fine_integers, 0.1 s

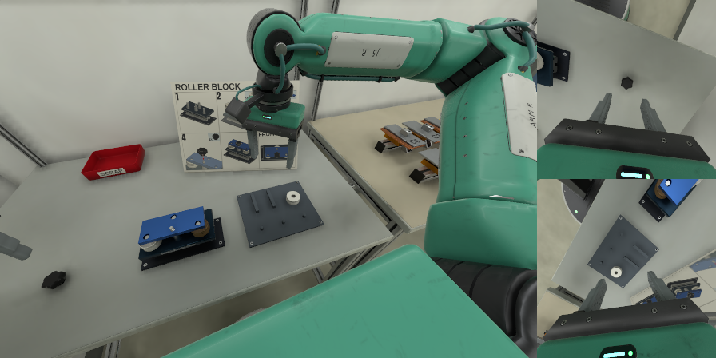R 424 -148 206, 0 -1 -100, 70 72 -1, 76. L 408 377 136, 0 0 -100, -9 100 0, 54. Base. Camera 129 -28 463, 65 -25 -72, -36 -93 0
42413,-14842,20617,-11815,-29099,105,7600,40811,37710,13594,-1354,31369,-22,5352,0,0,0

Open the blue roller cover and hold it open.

42361,-9576,19048,-14422,-27884,-15,7600,40888,37691,14289,-1346,31386,-6,5352,0,2,2
